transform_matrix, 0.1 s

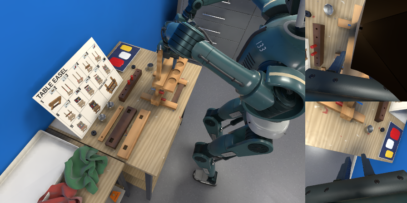R 498 -275 174, 30 30 -91, 79 46 41, 28. L 458 -26 191, 0 0 -100, -100 -1 0, 54. Base. Camera 248 690 921, 21 -53 -82, -92 -39 1
right matrix: -0.539 0.789 0.297 0.498 0.837 0.458 0.301 -0.275 0.101 0.410 -0.906 0.174; gripper: 0.028
left matrix: 0.007 -1.000 0.005 0.458 -1.000 -0.007 0.001 -0.026 -0.001 -0.005 -1.000 0.191; gripper: 0.054
base: 0.000 0.000 0.000

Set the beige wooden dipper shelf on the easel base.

right matrix: -0.539 0.788 0.297 0.498 0.837 0.458 0.301 -0.275 0.101 0.411 -0.906 0.174
left matrix: 0.005 -1.000 0.003 0.458 -1.000 -0.005 0.004 -0.026 -0.004 -0.003 -1.000 0.187; gripper: 0.044
